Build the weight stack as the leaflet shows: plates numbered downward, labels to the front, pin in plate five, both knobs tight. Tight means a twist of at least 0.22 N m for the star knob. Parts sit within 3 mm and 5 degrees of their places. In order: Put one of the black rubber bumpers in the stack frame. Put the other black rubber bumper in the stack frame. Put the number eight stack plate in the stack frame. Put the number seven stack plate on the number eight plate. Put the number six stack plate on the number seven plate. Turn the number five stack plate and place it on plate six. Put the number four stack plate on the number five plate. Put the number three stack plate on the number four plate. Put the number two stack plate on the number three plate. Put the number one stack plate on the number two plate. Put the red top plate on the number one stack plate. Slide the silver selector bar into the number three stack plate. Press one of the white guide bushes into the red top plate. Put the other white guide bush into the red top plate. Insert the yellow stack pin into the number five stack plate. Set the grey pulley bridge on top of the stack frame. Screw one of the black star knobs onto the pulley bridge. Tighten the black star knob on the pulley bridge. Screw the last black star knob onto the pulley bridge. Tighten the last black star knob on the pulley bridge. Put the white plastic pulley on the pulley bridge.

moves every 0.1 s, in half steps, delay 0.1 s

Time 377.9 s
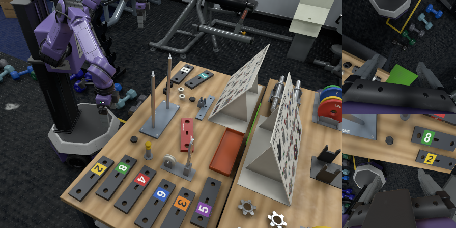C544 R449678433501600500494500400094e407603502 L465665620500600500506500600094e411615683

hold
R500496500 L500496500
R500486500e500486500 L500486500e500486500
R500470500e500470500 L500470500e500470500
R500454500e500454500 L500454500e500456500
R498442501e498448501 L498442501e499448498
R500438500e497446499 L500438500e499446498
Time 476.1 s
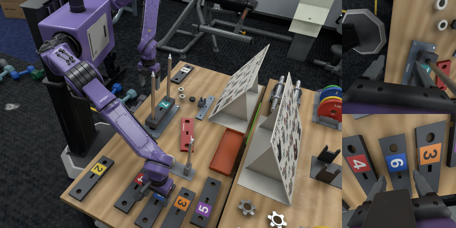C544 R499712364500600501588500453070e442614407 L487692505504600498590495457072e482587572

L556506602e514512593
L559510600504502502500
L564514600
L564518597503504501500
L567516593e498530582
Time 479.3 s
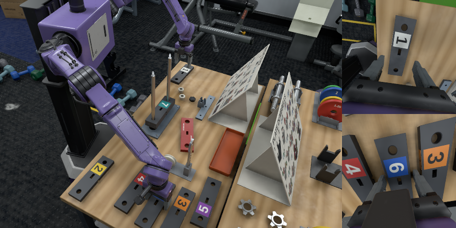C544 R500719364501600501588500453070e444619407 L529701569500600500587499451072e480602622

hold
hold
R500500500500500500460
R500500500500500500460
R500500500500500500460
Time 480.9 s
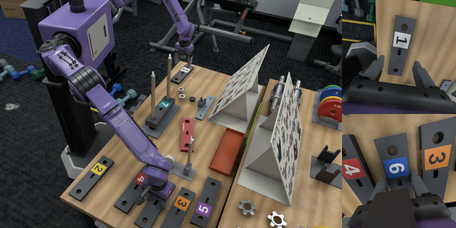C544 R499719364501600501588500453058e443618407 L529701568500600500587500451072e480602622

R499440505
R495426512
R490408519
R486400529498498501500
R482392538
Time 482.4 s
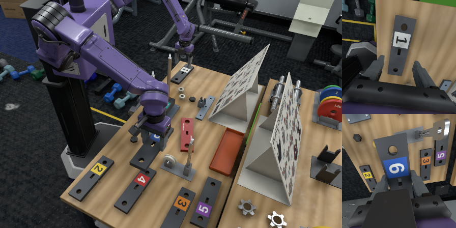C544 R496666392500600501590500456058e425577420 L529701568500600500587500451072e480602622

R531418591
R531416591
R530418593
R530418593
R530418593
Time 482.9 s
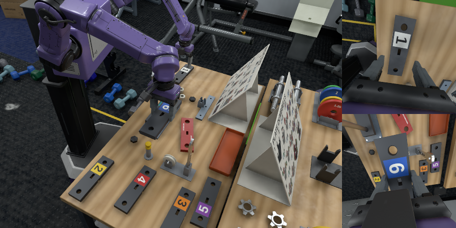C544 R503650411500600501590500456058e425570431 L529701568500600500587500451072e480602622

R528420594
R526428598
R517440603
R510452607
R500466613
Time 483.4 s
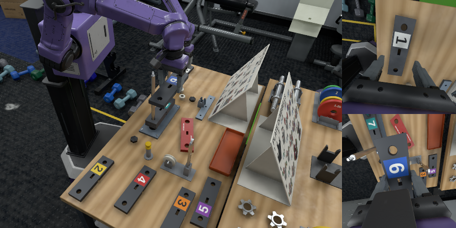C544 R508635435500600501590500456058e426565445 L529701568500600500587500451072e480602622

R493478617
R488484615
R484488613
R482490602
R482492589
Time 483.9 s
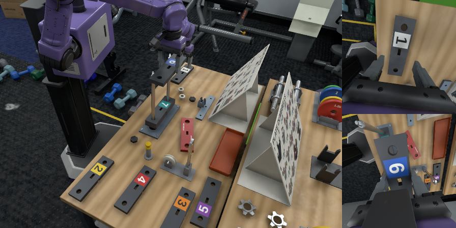C544 R506633457501600501590500456058e424562454 L529701569500600500587500451072e480602622

R477496573
R477496561
R476498551
R479494540
R482494529
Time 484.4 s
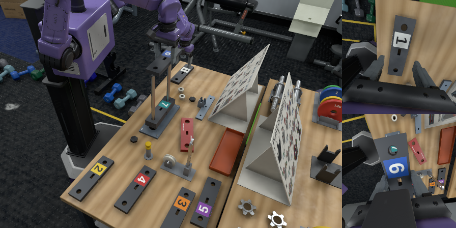C544 R502634472501600501590500457058e421560461 L529701569500600500587500451072e480602622

R488494519
hold
R496492505
hold
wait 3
R497490502
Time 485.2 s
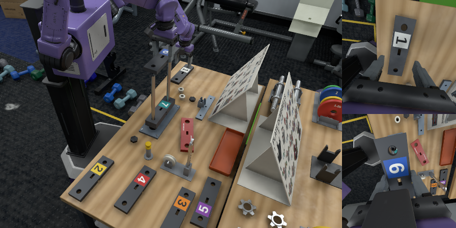C544 R500635475500600501590500457058e419560463 L529701569500600500587500451072e480602622

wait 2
R497492502
R497494502
R496498500
R496502500498500501500
R496504500
R496508500
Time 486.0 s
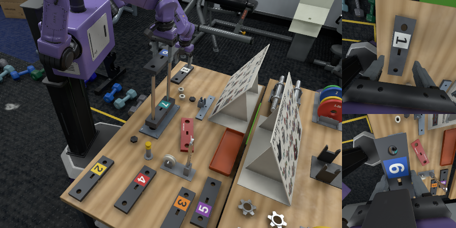C544 R500636475500600501590500457058e420560463 L529701569500600500587500451072e480602622

R496508500
R496510500
R498510501
R498510501
R497510502
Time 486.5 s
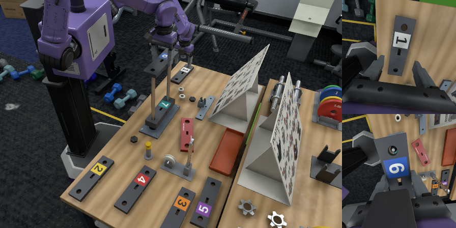C544 R500641475500600501590500457058e421560463 L529701569500600500587500451072e480602622

R496510500
R496510500
R497506499 L498498501
R497506502
R497502502
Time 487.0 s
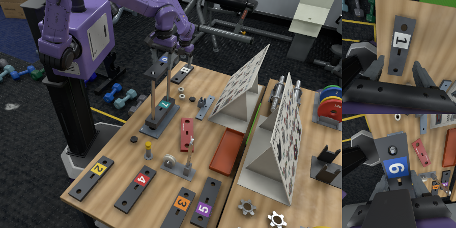C544 R500644475500600500590500457058e421560463 L529701569500600500587500451072e480602622

hold
hold
hold
R497494502
R497498502499502498500
R497506502498502497500
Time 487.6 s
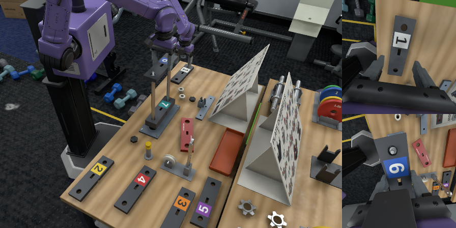C544 R500645475500600500590500457058e422560463 L529701569500600500587500451072e480602622

R497514499498502497500
R497520499497502495500
R497524499497502495500
R497528502497502495500
R497530502497502495500
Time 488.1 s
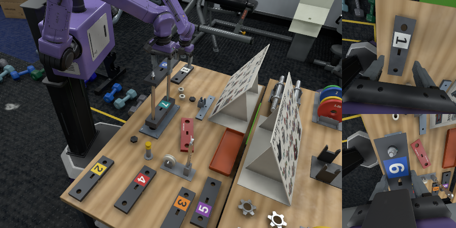C544 R500652475504600498590495457058e423561464 L529701569500600500587500451072e480602622

R497532502497502495500
R497532502497502495500
R496534500
R496538500499502498500
R497542499
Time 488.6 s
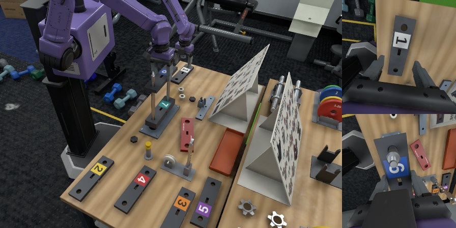C544 R500660475508600496590492457058e424561466 L529701569500600500587500451072e480602622

R497544499
R497546499499502498500
R498548501
R498550501
R498550501
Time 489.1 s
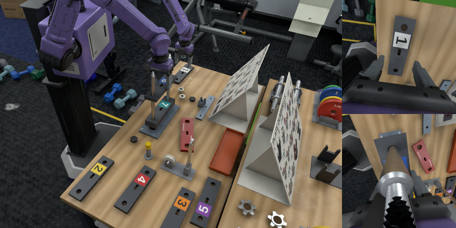C544 R500673475508600496590491457058e432565468 L529701569500600500587499451072e480602622

R497550499500502500500
R498548501
R498548501
R498548501
R498548501
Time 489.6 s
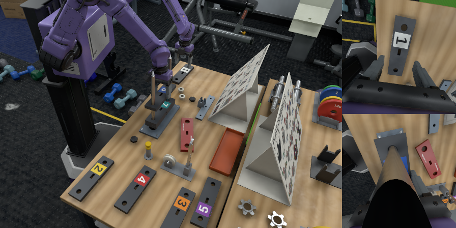C544 R500685475508600497590491457058e438568469 L529701569500600500587499451072e480602622

R497548502
R497544502
R496540500
R496532500
R497524499
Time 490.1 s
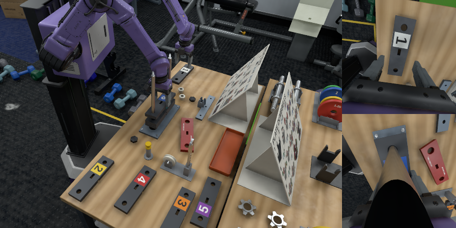C544 R500697475508600496590491457058e445574471 L529701569500600500587500451072e480602622

R498514501
R498508501
hold
R497498499
hold
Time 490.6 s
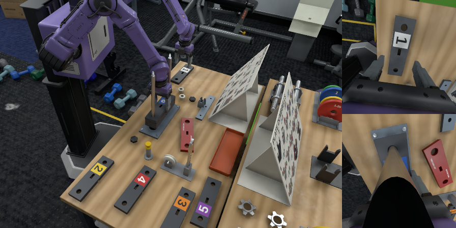C544 R500701475508600497590491457058e449577471 L529701569500600500587499451072e480602622

hold
R498502501499502498514
hold
hold
hold
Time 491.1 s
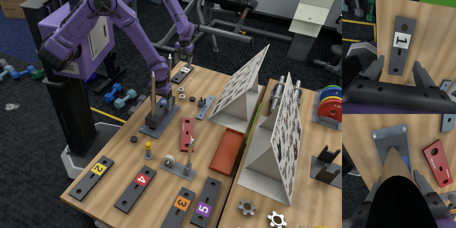C544 R500701475509600497590491457072e449577471 L529701569501600500587499451072e480602622

hold
hold
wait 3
R502500499
hold
hold
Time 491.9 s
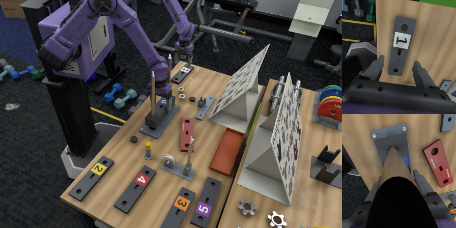C544 R500702475509600497590491456072e449577471 L529701569500600500587499451072e480602622

R499500498
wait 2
R500494500
R500484500
R499470503e481484506
R496454505
R492432507
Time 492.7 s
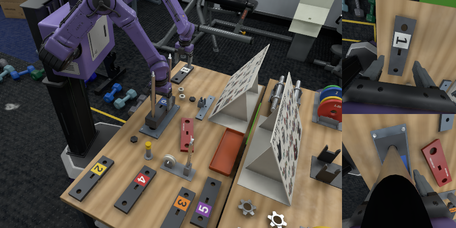C544 R500699475509600497589490456072e447576471 L529701569500600500587499451072e480602622

R491412508
R491392508
R491380505
R493372504
R497370499499500503500
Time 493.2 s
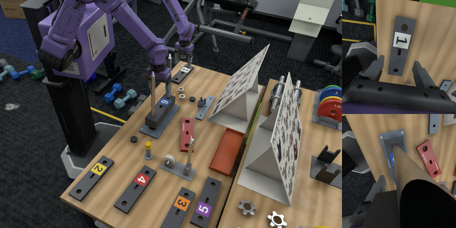C544 R498677477509599497589490456072e430564469 L529701569500600500587499451072e480602622

R504370495500500504500
R509370492501500506500
R517372486504500507500
R523376475505502509500
R525392458506506510500e501500474
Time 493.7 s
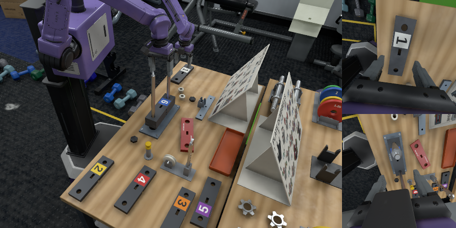C544 R499648475507600498590493456072e420560463 L529701569500600500587499451072e480602622

R523414443506512510500
R518444427505522509500
R515472413503532505500
R511492402501540502500
R507502395498546501500
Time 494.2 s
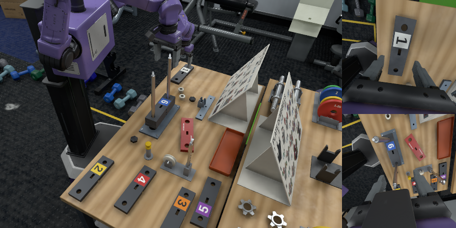C544 R504633461501600501582500443072e422561457 L529701569500600500587499451072e480602622

R506508393498548501500
R506510393498548501500
R504512399500546500500
R504514406499546498500
R501518417499546498500
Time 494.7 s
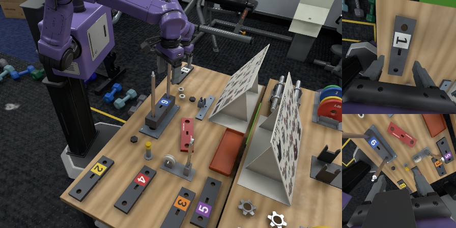C544 R505634440500600501560501420072e425562453 L529701569500600500587499451072e480602622

R500522427497548499500
R498524436498548501500
R500526443498546501500
R499528445500546500500
R496528445499546498500
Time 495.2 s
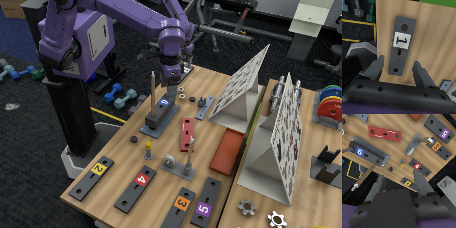C544 R506640422500600500523500403072e430565449 L529701569500600500587499451072e480602622

R496528445499548498500
R496526445498546501500
R497528446498546501500
R497528446500546500500
R497528446500546500500
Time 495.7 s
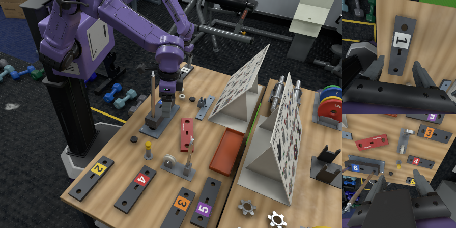C544 R505646410500600500487500401072e435568447 L529701569501600500587499451072e480602622

R496526445500546500500
R496528445499546498500
R496528445499548498500
R497528446497548499500
R498528448498546501500
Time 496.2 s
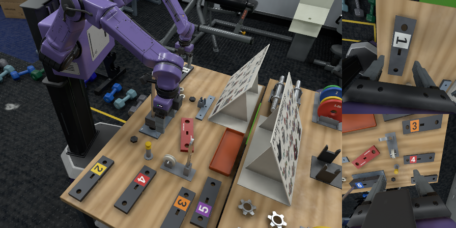C544 R505653398501600500452500412072e439573442 L529701569501600500587499451072e480602622

R500530452500546500500
R501530453500546500500
R504534459500546500500
R507536464500546500500
R511538471499546498500
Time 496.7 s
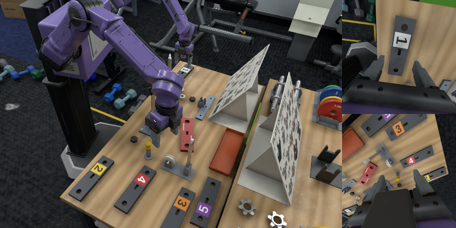C544 R505660387500600500424500435072e445580438 L529701569501600500587499451072e480602622

R513538474497548499500
R512540477497548499500
R515540478500546500500
R512540477500546500500
R511540475500546500500
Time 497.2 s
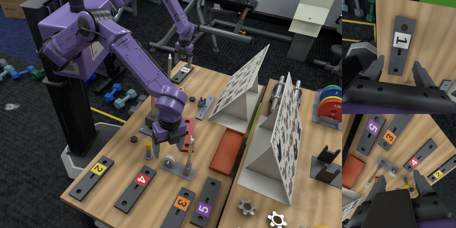C544 R508668381500600499406499466072e451587435 L529701569501600500587499451072e480602622

R511540475499546498500
R514538476499546498500
R515538478499546498500
R514540476500548500500
R512542477500548500500
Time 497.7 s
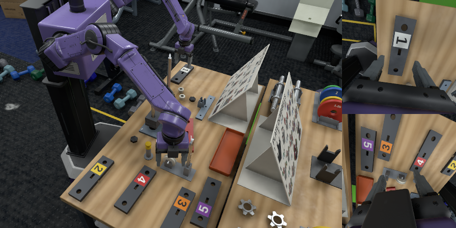C544 R511677376499600499400499502072e455597431 L529701569501600500587499451072e480602622

R512540477500546500500
R511536480497542499500
R511530482497536499500
R508522486499526498500
R506516490500518500500
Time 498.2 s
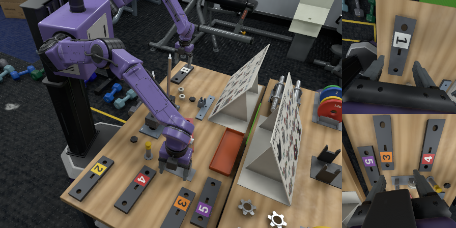C544 R514685372499600499405499532072e457604429 L529701569501600500587499451072e480602622

R503508494500510500500
hold
hold
hold
B504500500
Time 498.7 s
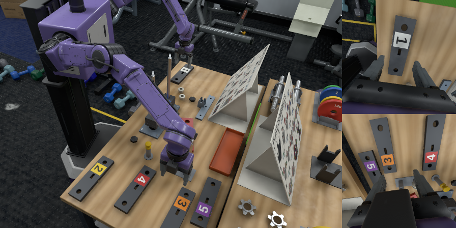C544 R514687370499600499408499540072e458608427 L529701569500600500587499451072e480602622

B516500500
B532500500
B545500501
B552500501
B552500500
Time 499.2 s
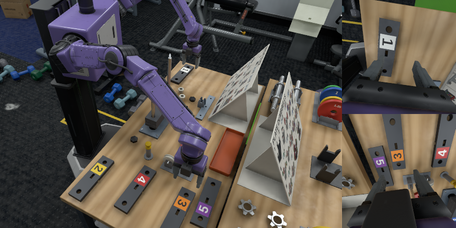C544 R529687367499600499408500540072e469607425 L543701566501600500587499451072e491602620

B545500500
R494496501 B532500500
B515500500
hold
hold
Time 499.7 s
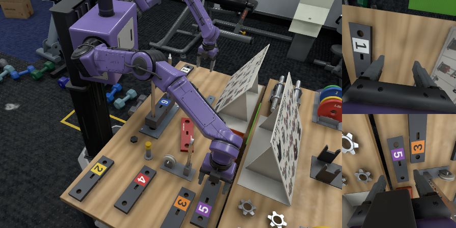C544 R546687364498600499408499540072e489608421 L560702562500600500587500451072e511602615

hold
hold
hold
hold
hold
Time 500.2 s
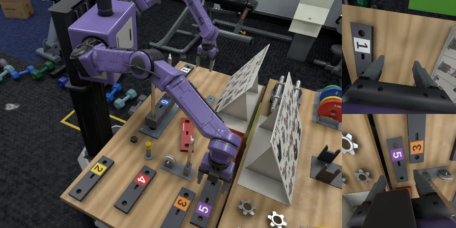C544 R545687364499600499408499540072e488607421 L560701562500600500587500451072e511602615

R498504501500500500495
R500516500
R502532499
R499542498
R500552500
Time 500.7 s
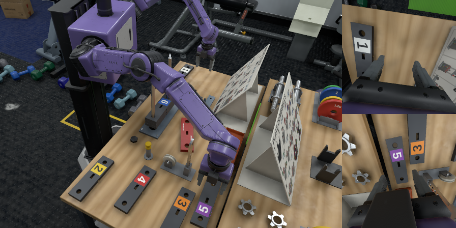C544 R545690364499600499408499540067e489609421 L559701562500600500587499451072e511602615

R500560500
R500566500
R500568500499500498500
R500564500
R500554500
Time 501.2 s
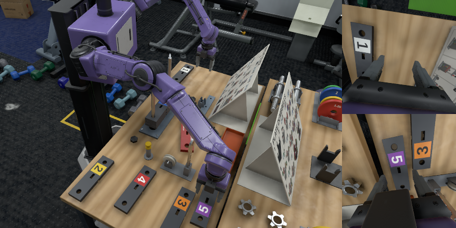C544 R545706364499600499408499540067e490619419 L559701562500600500587499451072e511602616

R500540500
R501526502
R501514502
hold
hold
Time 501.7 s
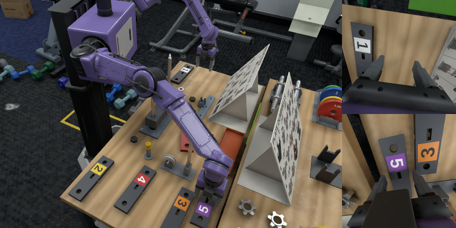C544 R545712364499600499408500540067e491623418 L559701562500600500587499451072e511602615

hold
R500502500502500499500
R500504500
R499510498
R499516498500498500500
R499520498
R500522500
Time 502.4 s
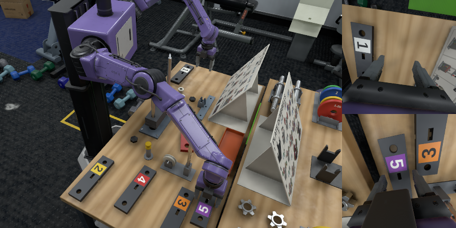C544 R545714364500600499408500540067e490625418 L559701562500600500587499451072e511602615

R500522500
R500520500
R500516500
R500512500
hold
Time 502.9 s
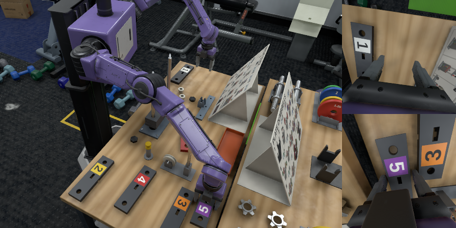C544 R545718364499600499408500539067e490629417 L559701562500600500587499451072e511602615

hold
hold
R500500500500500500460
R500500500500500500460
R500500500500500500460
